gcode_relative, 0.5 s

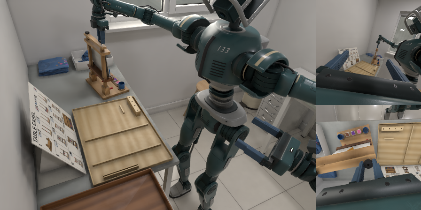R 400 -549 370, 0 0 -100, -11 99 0, 24. L 301 380 443, 34 -93 14, -94 -35 0, 110. Base. Camera 775 634 876, -43 -66 -61, -86 51 6

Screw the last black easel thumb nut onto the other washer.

T1 G91 G1 X0.0 Y0.0 Z-3.2 A0.0 B0.0 C0.0 S0.0
